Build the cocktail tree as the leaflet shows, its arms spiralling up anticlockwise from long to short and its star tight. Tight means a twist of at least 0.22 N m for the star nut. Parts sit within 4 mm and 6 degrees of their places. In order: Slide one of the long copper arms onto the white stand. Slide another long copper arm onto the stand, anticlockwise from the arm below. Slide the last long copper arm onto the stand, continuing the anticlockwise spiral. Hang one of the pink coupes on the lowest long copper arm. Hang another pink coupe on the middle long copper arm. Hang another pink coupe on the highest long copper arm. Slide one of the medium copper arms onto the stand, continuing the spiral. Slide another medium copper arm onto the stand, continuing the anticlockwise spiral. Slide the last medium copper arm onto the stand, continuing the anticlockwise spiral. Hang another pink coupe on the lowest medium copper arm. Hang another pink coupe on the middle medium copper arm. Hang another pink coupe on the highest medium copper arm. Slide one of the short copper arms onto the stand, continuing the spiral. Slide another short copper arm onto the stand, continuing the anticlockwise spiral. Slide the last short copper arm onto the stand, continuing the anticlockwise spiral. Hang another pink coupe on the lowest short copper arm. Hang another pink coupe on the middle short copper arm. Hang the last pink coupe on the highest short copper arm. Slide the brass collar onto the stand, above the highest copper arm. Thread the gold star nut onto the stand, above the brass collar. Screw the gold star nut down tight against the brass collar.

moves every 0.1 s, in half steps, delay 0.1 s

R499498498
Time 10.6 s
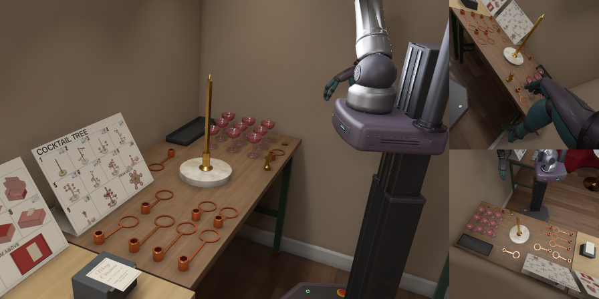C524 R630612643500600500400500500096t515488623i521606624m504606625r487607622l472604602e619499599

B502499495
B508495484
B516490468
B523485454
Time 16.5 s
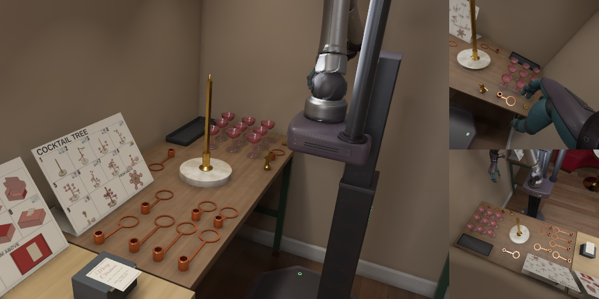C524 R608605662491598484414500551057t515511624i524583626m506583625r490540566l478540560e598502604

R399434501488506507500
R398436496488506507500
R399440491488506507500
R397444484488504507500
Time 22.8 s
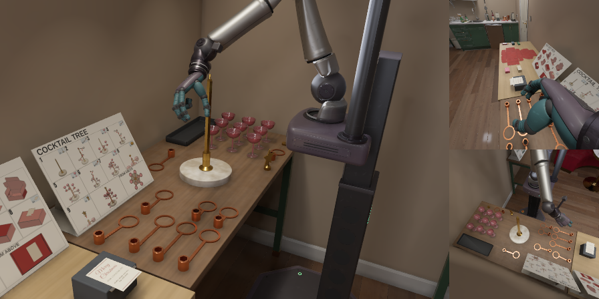C524 R487600522536582455421501439057t515511624i524583626m506583625r490540566l478540560e559504583

R497574406498462501500
R497572406500462502500
R497572406500464502500
R498572404500464502500
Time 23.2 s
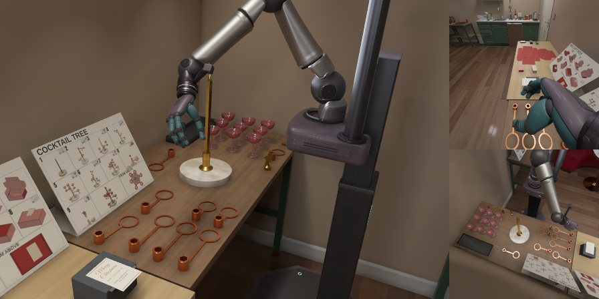C524 R486614505546582465439500421057t515511624i524583626m506583625r490540566l478540560e537518580

R498574404500464500500
R497576406500464500500
R496580410500464500500
R497584417500466502500
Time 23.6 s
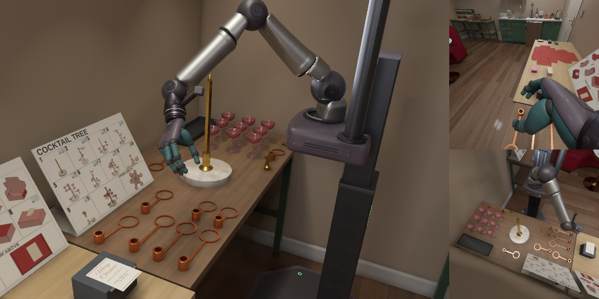C524 R485625491552582475455501411057t515511624i524583626m506583625r490540566l478540560e526529572

R497590423500466502500
R497596431500468502500
R497602441500472502500
R500606452500476500500
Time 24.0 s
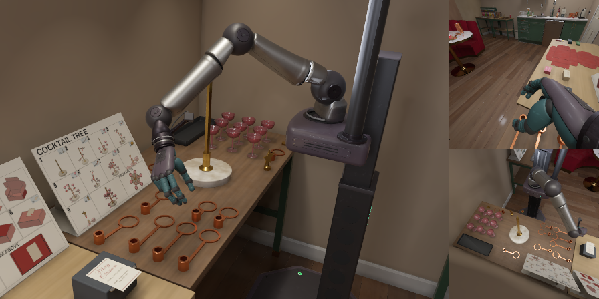C524 R484643477556582486476500403057t515511624i524583626m506583625r490540566l478540560e514551557

R501608463500480500500e479614437
R505604474500482500500
R506598485500486502500
R506582493500490502500
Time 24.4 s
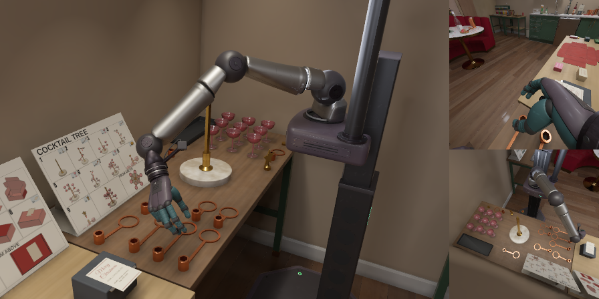C524 R484661471558582493487500401057t515511624i524583626m506583625r490540566l478540560e511570548

R504566499
R504546501500496502500
R503530503
R504516501
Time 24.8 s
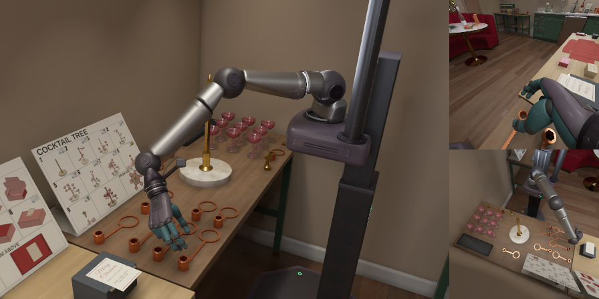C524 R484671471557582495490500400057t515511624i524583626m506583625r490540566l478540560e511579546

R502506500500500500500
hold
hold
hold
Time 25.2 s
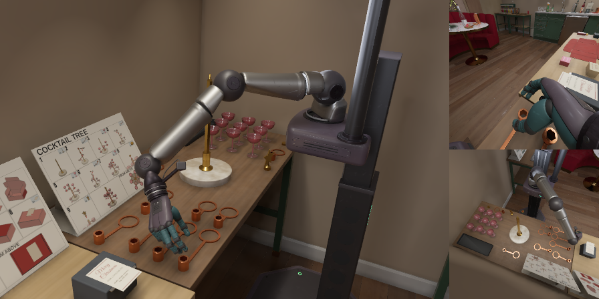C524 R484672471557582495491500400057t515511624i524583626m506583625r490540566l478540560e511580545

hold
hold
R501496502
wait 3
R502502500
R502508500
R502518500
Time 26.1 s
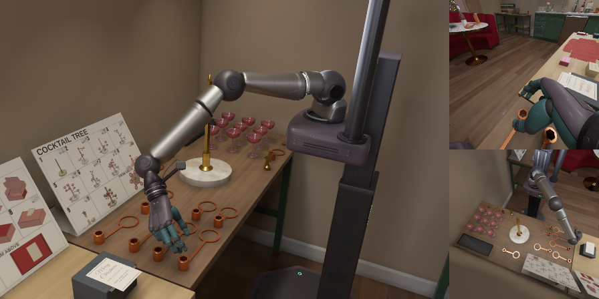C524 R484672472557582495490500400057t515511624i524583626m506583625r490540566l478540560e511580546

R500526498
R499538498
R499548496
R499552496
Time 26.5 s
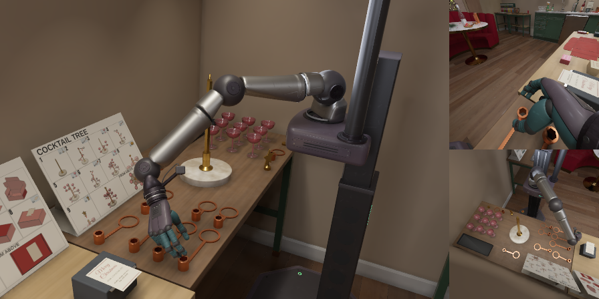C524 R484677471557582495491500400057t515511624i524583626m506583625r490540566l478540560e512587544

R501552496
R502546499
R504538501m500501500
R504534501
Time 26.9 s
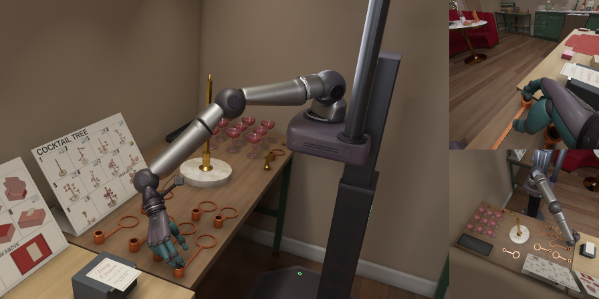C524 R483685470557582494491499400055t515511624i524583626m508578624r490540566l478540560e513595542

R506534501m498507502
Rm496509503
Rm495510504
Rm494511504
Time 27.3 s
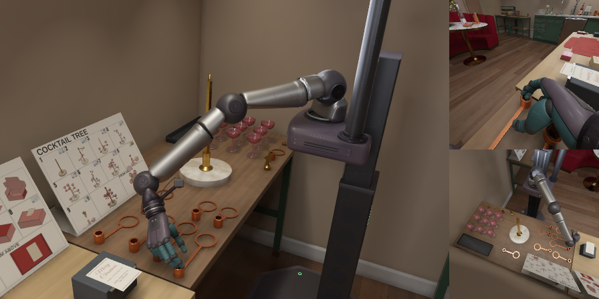C524 R483686470557582492491496401055t515511624i524584626m510577622r490540566l478540560e513597542

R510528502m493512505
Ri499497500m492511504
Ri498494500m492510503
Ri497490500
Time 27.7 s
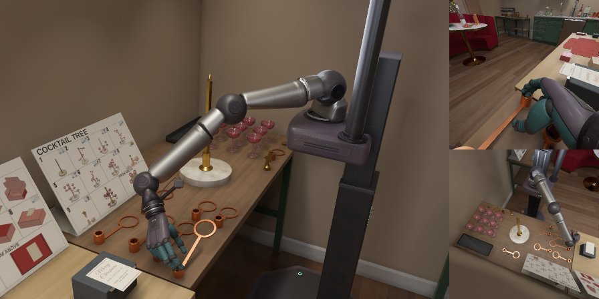C524 R482686470557582491490495401061t515511624i525590625m509583626r490540566l478540560e513598542

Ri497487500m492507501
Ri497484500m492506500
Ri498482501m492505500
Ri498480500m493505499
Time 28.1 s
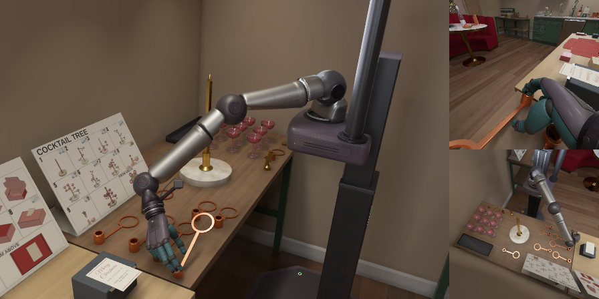C524 R482686469557582490490495401063t515510624i524593624m507584627r490540566l478540560e514598542

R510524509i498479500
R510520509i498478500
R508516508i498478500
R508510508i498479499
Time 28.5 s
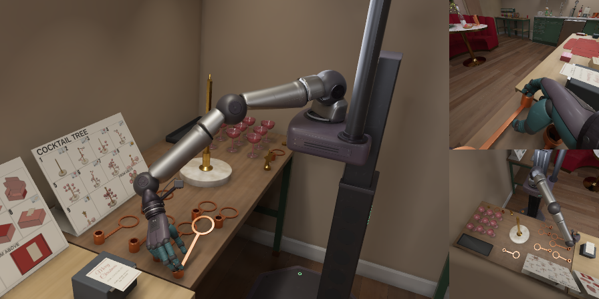C524 R483686469557582490490495401059t515510624i524588625m506580625r490540566l478540560e513598542

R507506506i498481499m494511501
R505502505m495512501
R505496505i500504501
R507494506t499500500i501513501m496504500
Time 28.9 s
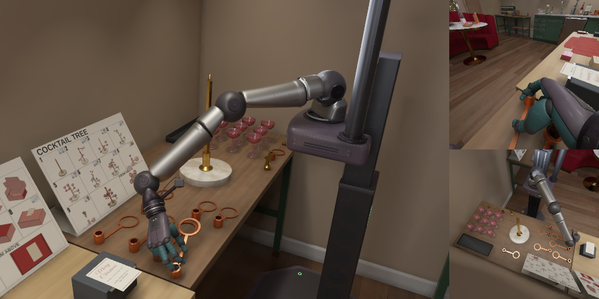C524 R483686470557582492490497400051t516511624i522567624m504586625r490540566l478540560e513596543

R506492508i501514501
R506488508i501509500m498501500
R504484509i501504500m500499501
R504480507m502496501
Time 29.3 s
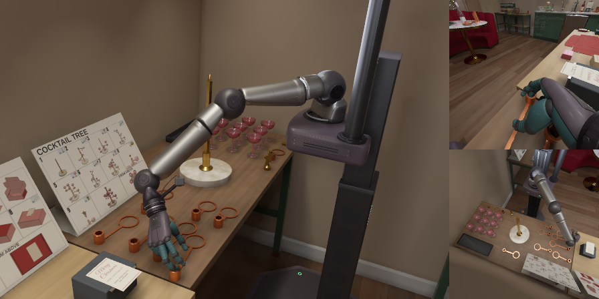C524 R483685471557582494491499400060t515511624i523581626m500590625r490540566l478540560e512593543

R502476507i500501500m503495500
R503472503m503494499
R503468503m504496499
R504466501
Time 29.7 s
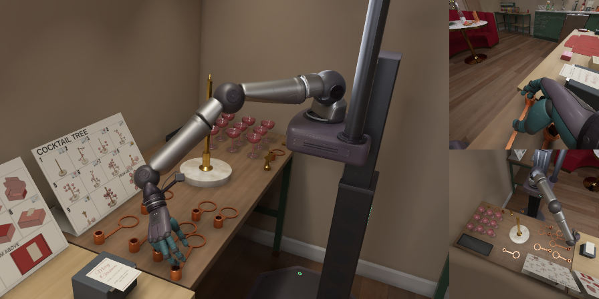C524 R483681472557582495490500400058t515511624i524583625m503585626r490540566l478540560e511587544

R502470500
R502480500
hold
hold
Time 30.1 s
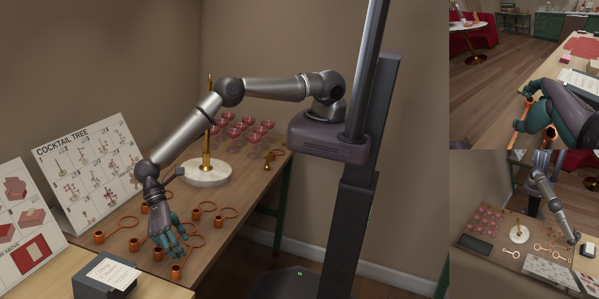C524 R483676472557582495490500400058t515511624i524583625m506584625r490540566l478540560e511584545

hold
R502500499500502500500t500495500i500505500m500504500
R500502492500504500500
R498504483500506500500
R494506476500508500500
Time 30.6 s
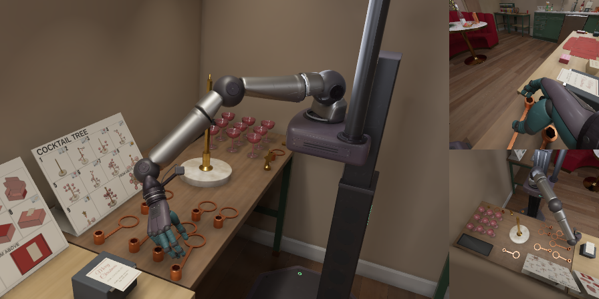C524 R483676471557582494490500401064t515507624i524586625m506586625r490540566l478540560e511584545

R490508466500512502500
R487508462500514502500
R488508460500514500500
R490506466500512500500
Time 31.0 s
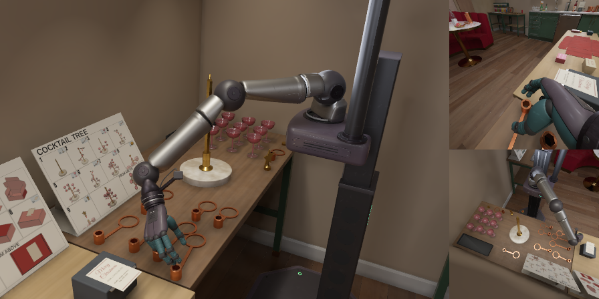C524 R481678465557582490483500402067t515506624i524587625m506587625r490540566l478540560e513588541

R494504476500510500500
R498502485
R500500492500504502500
hold
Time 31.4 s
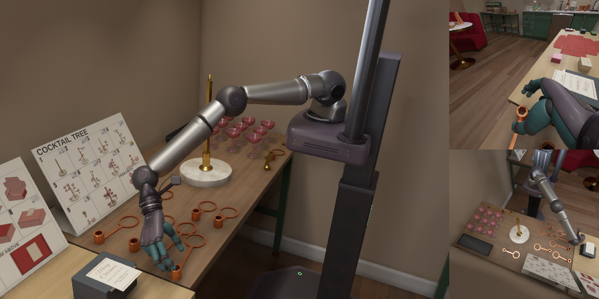C524 R480679461556582488478501403067t515506624i524587625m506587625r490540566l478540560e513590539

hold
hold
hold
R504508501e501514496
R504526501e501532494
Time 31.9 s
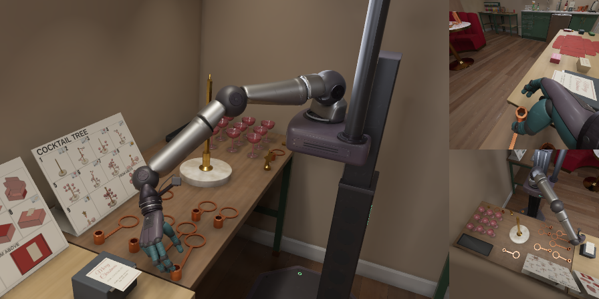C524 R479679460556582487477500403067t515506624i524587625m506587625r490540566l478540560e513590539

R504544501e502550492
R501552502e503558495
R501546502e501554496
R502532500e500540498
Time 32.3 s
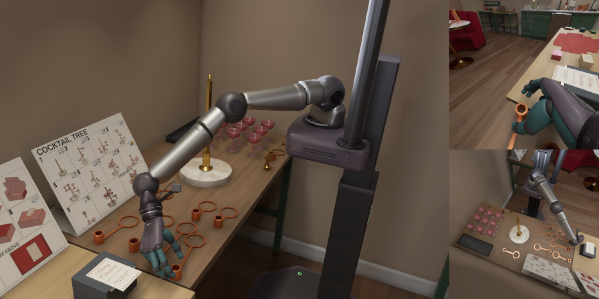C524 R479685460556582487477500403067t515506624i524587625m506587625r490540566l478540560e514596539

R504516501
hold
hold
hold
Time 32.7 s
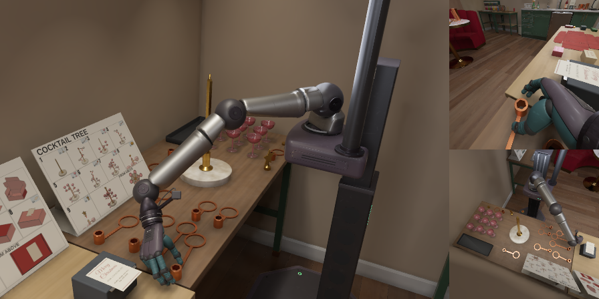C524 R479690460556582487477500403067t515506624i524587625m506587625r490540566l478540560e514601539

Rt500505500i500495500m500495500
hold
Rt500505500i500495500m500495500
Rt500505500i500495500m500495500
Ri500495500m500495500
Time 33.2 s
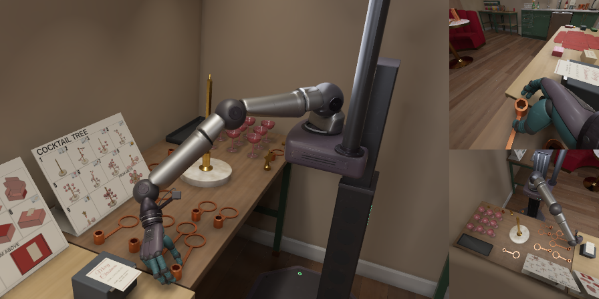C524 R479690460556582487477500403057t515510624i524583625m506583625r490540566l478540560e514601539

Rt500504500i500495500m500495500
Rt500504500i500495500m500495500
Rt500504500i500495500m500495500
Rt500504500i500495500m500495500
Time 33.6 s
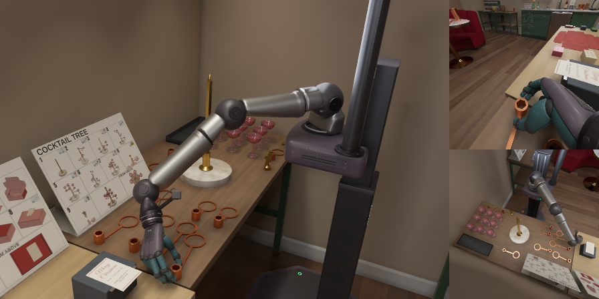C524 R479690460556582487477500403047t515515624i524577625m506577625r490540566l478540560e514601539

Rt500504500i500495500m500495500
Rt500504500i500495500m500495500
Rt500504500i500495500m500495500
Rt500505500i500495500m501495500
